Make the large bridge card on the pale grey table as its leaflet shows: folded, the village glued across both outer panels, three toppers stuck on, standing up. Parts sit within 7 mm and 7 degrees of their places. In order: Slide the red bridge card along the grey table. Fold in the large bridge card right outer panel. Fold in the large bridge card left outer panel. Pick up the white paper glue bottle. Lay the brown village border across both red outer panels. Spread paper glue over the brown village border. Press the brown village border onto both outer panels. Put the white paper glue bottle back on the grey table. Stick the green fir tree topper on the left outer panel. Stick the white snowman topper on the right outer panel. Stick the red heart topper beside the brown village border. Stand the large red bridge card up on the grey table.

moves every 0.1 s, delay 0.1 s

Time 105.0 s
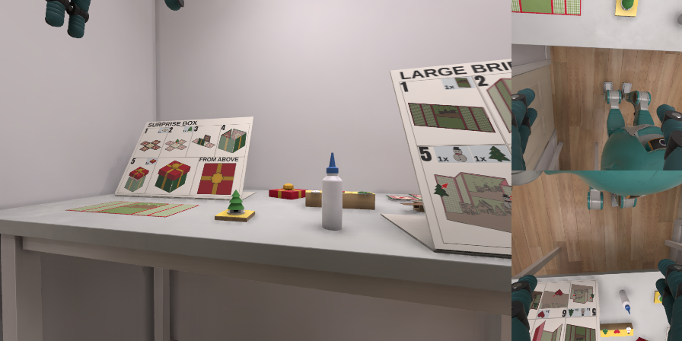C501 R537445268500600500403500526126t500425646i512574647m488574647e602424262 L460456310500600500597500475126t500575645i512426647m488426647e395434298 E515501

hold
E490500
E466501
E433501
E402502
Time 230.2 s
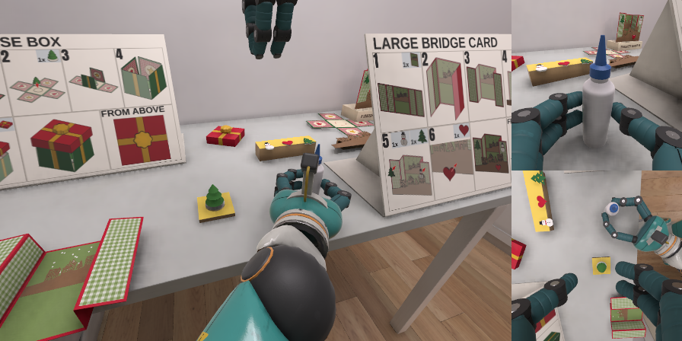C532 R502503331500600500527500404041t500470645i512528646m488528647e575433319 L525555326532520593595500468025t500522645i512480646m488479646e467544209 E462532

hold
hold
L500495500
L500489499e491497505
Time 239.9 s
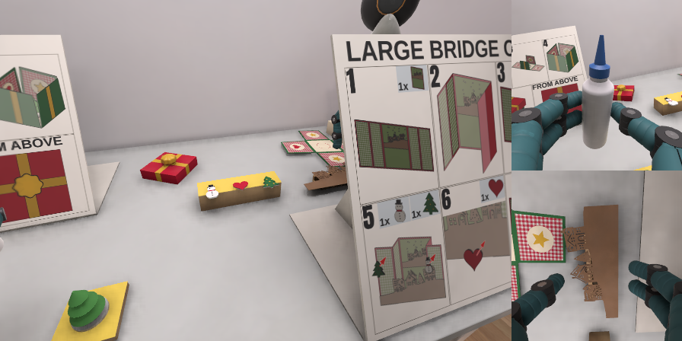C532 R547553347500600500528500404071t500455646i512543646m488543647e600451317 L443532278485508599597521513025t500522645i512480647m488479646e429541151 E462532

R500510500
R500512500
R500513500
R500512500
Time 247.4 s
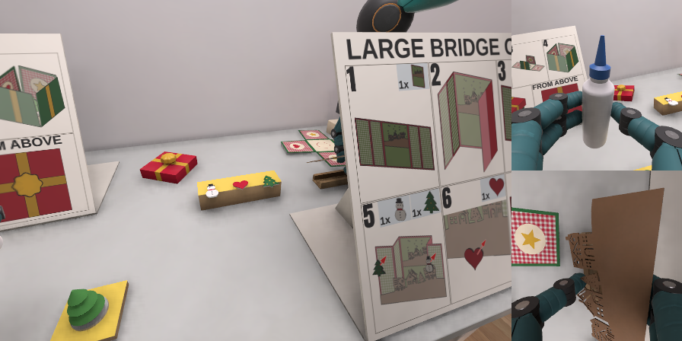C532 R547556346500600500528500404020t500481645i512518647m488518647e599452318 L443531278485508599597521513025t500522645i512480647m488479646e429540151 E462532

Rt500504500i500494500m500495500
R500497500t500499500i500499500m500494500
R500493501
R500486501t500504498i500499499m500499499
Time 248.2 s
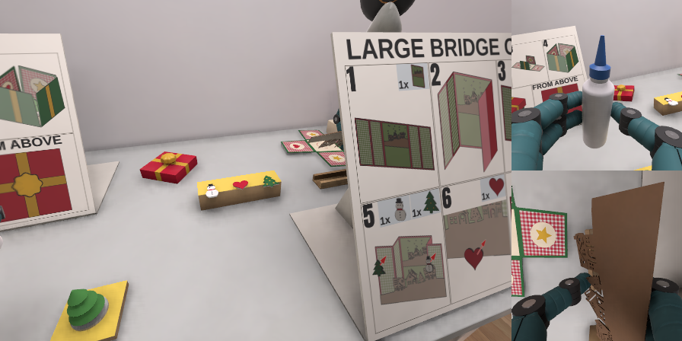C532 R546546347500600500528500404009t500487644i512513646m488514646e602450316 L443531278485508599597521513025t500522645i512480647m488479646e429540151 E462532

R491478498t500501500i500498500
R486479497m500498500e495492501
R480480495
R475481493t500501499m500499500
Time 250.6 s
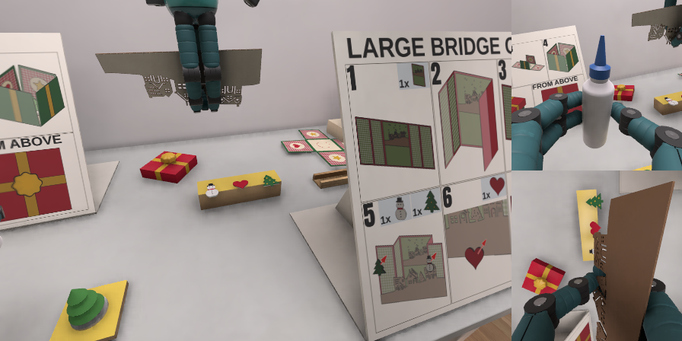C532 R482521324500600500528500404000t500495645i512504646m488505646e554439324 L443531278485508599597521513025t500522645i512480647m488479646e429540151 E462532

R488499492
R492499495
hold
hold
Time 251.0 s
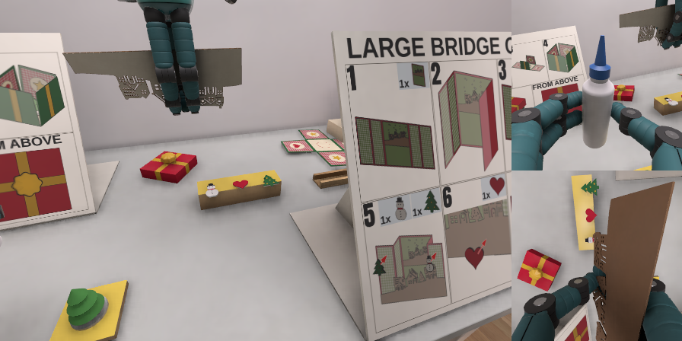C532 R477520321500600500528500404000t500495645i512504646m488504646e548439324 L443531278485508599597521513025t500522645i512480647m488479646e429540151 E462532

hold
B499502500
B497505501
B494510501
B491515502
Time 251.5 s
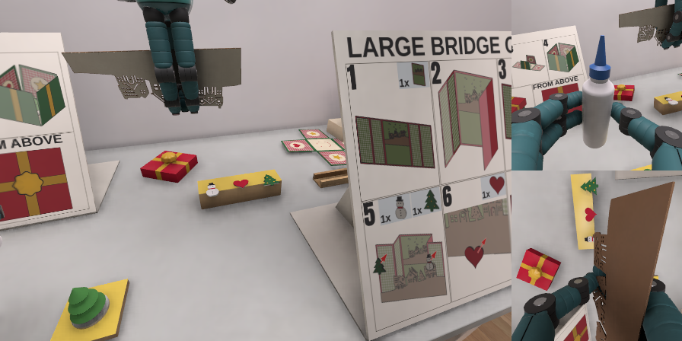C532 R477520320500600500528500404000t500495645i512504646m488504646e547439322 L443531277485508599597521513025t500522645i512480647m488479646e428540149 E462532

B488520502
B486525503
B484528504
B482531504
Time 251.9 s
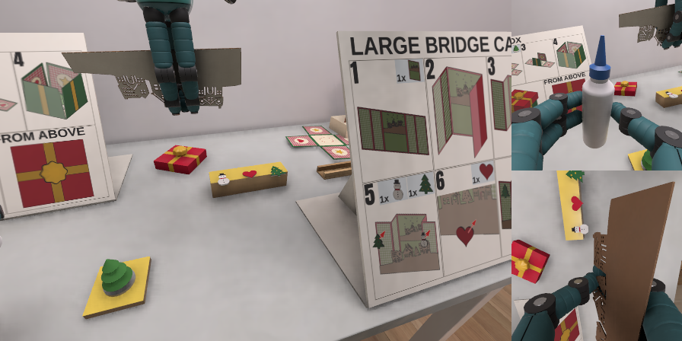C532 R474516319500600500528500404000t500495645i512504646m488504646e545435320 L440527276486508599597521512025t500522645i512480647m488479646e425536147 E462532

R500500499 B480534504
B479536504
B478536505
B478537505
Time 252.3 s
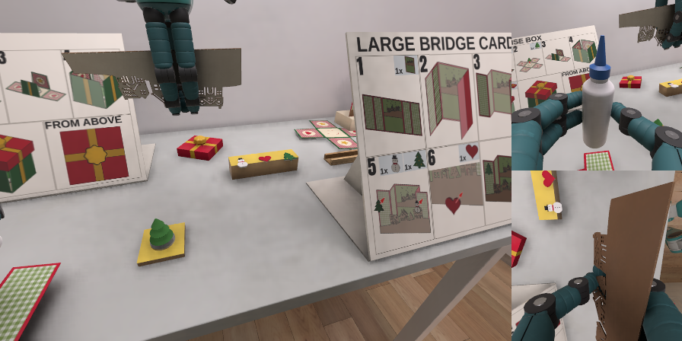C532 R474518317500600500528500404000t500495645i512504646m488504646e544438317 L440529274485508599597521513025t500522645i512480647m488479646e425538144 E462532

B479536505
B480535504
B481532504
B482530504
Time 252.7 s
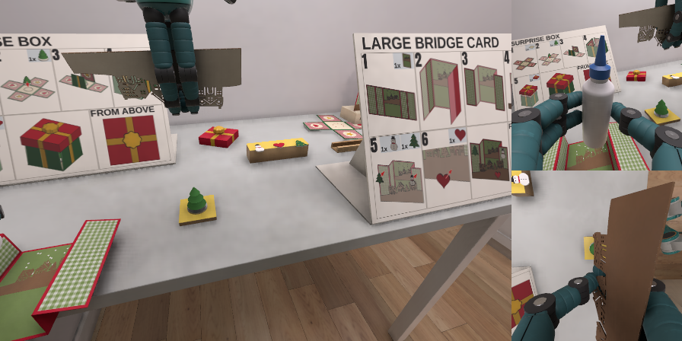C531 R476518319500600500528500404000t500495645i512504646m488504646e548437322 L442528276485508599597521513025t500522645i512480647m488479646e428538149 E462532

B484526504
B487522503
B490518502
B493513501
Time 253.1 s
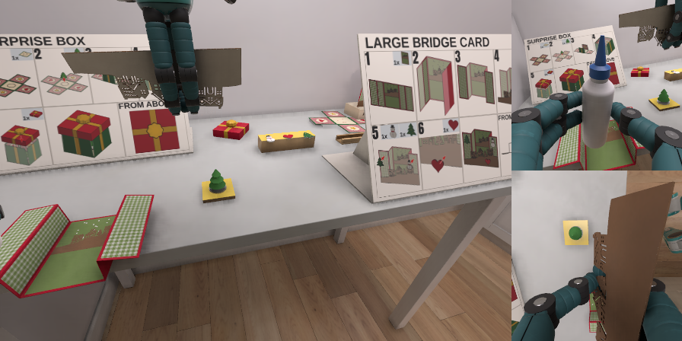C531 R476518318500600500528500404000t500495645i512504646m488504646e546437320 L442528275485508599597521513025t500522645i512480647m488479646e427538147 E462532

B495508501
hold
hold
hold
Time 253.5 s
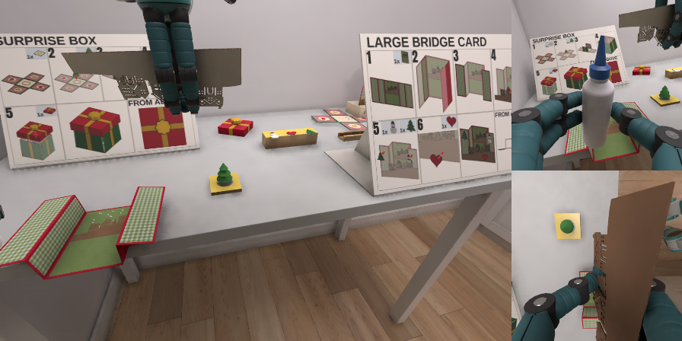C532 R478518321500600500527500404000t500495645i512504646m488504646e549437324 L444528279486508599597521512025t500522645i512480647m488479646e429538152 E462532

hold
hold
hold
hold
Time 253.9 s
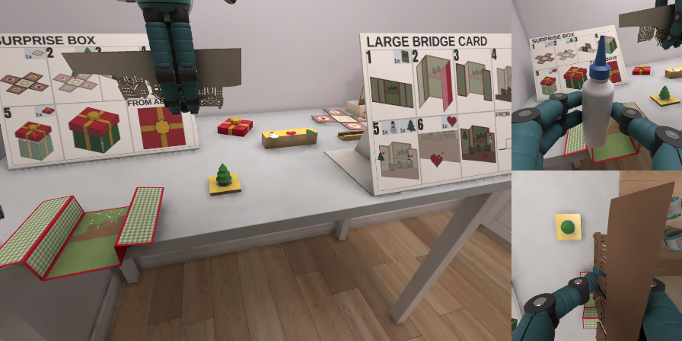C532 R478518321500600500527500404000t500495645i512504646m488504646e549437324 L443528279486508599597521512025t500522645i512480647m488479646e428538152 E462532

hold
E510501
E535505
E568511
E598516
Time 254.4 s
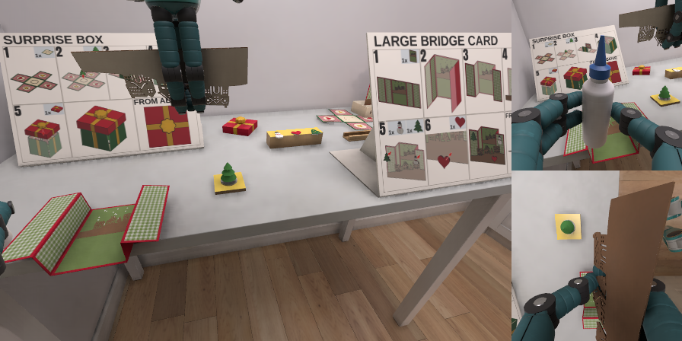C532 R480518322500600500525500403000t500495645i512504646m488504646e551437323 L445528280488508599597521510025t500522645i512480647m488479646e427538153 E467533

E613518
E609517
E585513
E551508
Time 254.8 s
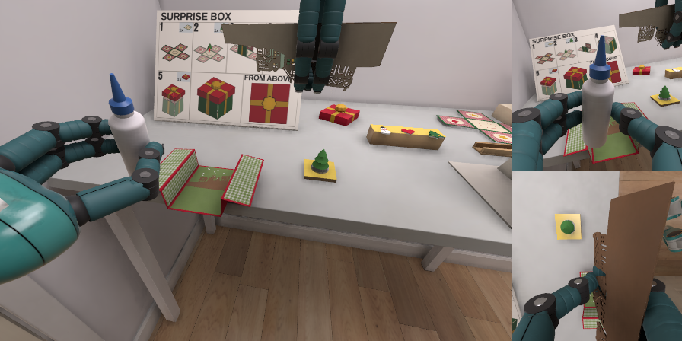C536 R515512319500600500485500401000t500495645i512504646m488504646e581431291 L467523295529508595593521470025t500522645i512480647m488479646e400532185 E493537

hold
hold
hold
hold
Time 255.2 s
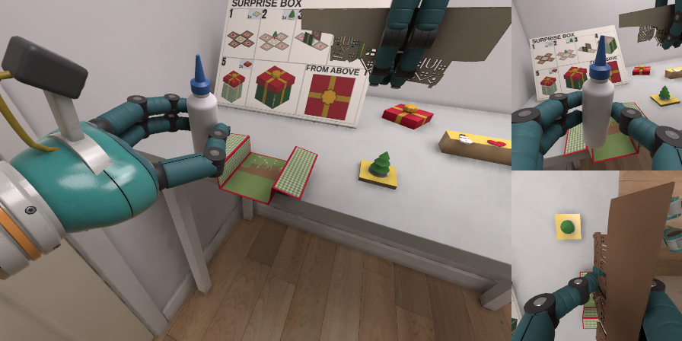C537 R538515317500600500463500407000t500495645i512504646m488504646e596434276 L485526305549508587584521450025t500522645i512480647m488479646e395535213 E500538

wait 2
R501500500501500499500
R503501500503500499500
R505502499506500498500
R507502499507500497500
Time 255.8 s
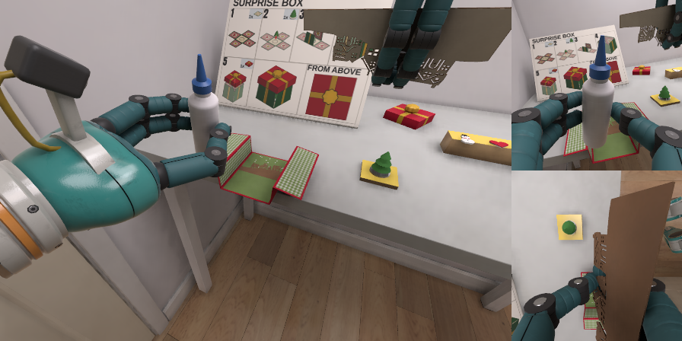C537 R539515317501600503463503407000t500495645i512504646m488504646e597434274 L485526305549508587584521450025t500522645i512480647m488479646e395535213 E500538

R508502500508500496500
R509503500510500495500
R509503500511499495500
R510503499510499495500
